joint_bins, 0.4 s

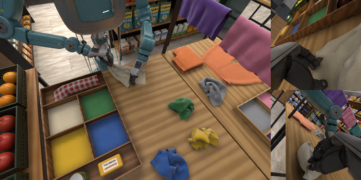R joints 26 43 -73 112 9 -18 26, 334 -22 817, 21 37 -91, 45 79 42, 0, tips 10 41 124, 21 47 124, 4 52 126. L joints 22 13 -28 83 35 -59 -28, 476 91 766, 0 0 -100, -64 77 0, 37, tips 15 -21 124, 21 -73 125, 4 -73 125. Torso joints 353. Base. Camera 891 -125 1379, -47 25 -85, 42 91 4

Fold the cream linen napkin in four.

128 128 128 128 128 128 128 0 128 128 128 128 128 128 128 128 128 128 128 128 126 128 129 127 73 128 124 128 128 131 128 128 132 128 128 128 128 128
